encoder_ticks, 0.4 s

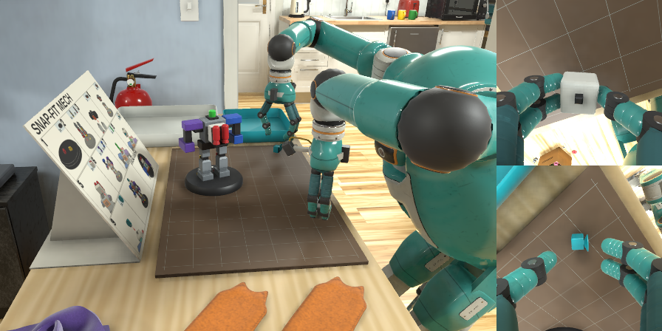R joints 111 87 -72 131 -77 87 101, 396 -226 901, 0 0 -100, -85 52 0, 44, tips 0 -31 146, 12 30 146, -12 30 146. L joints 116 82 -76 141 -78 84 -26, 346 189 891, 0 0 -100, -34 -94 0, 27, tips 0 23 145, 12 -22 146, -12 -22 147. Torso joints 377. Base. Camera 512 914 1302, -2 -91 -41, -100 2 1
3311,3034,1229,3536,1170,3034,3201,44,0,-31,146,12,30,146,-12,30,146,3364,2986,1187,3648,1165,3001,1755,27,0,23,145,12,-22,146,-12,-22,147,377,0,0,2048

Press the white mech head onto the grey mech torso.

3310,3033,1229,3536,1170,3034,3201,44,0,-31,146,12,30,146,-12,30,146,3428,2969,1185,3605,1223,3024,1898,13,0,-8,130,12,3,136,-12,3,137,377,0,0,2048
